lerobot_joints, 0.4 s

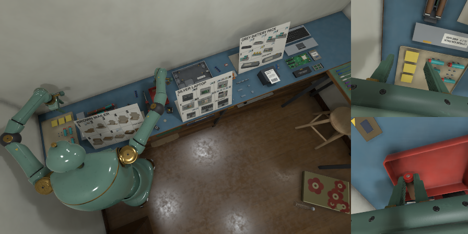R joints 113 54 -124 42 -85 98 41, 571 -542 47, -1 20 -98, -100 -2 0, 17. L joints 129 21 -117 72 148 -100 -17, 607 155 169, 0 0 -100, -100 1 0, 61. Torso joints 223. Base. Camera -100 -482 1354, 29 -8 -95, -33 -94 -2
{"right_j1.pos": 113.4, "right_j2.pos": 53.6, "right_j3.pos": -124.0, "right_j4.pos": 41.7, "right_j5.pos": -85.0, "right_j6.pos": 98.0, "right_j7.pos": 40.9, "right_grip.pos": 16, "left_j1.pos": 129.1, "left_j2.pos": 21.5, "left_j3.pos": -116.7, "left_j4.pos": 71.9, "left_j5.pos": 148.5, "left_j6.pos": -99.7, "left_j7.pos": -16.7, "left_grip.pos": 56, "t1.pos": 223.5, "forward.pos": 0.0, "left.pos": 0.0, "turn_left.pos": 0.0}

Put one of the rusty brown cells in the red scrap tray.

{"right_j1.pos": 109.4, "right_j2.pos": 52.9, "right_j3.pos": -122.6, "right_j4.pos": 39.3, "right_j5.pos": -83.3, "right_j6.pos": 95.7, "right_j7.pos": 40.1, "right_grip.pos": 9, "left_j1.pos": 129.1, "left_j2.pos": 21.5, "left_j3.pos": -116.7, "left_j4.pos": 71.9, "left_j5.pos": 148.5, "left_j6.pos": -99.7, "left_j7.pos": -16.7, "left_grip.pos": 56, "t1.pos": 223.5, "forward.pos": 0.0, "left.pos": 0.0, "turn_left.pos": 0.0}
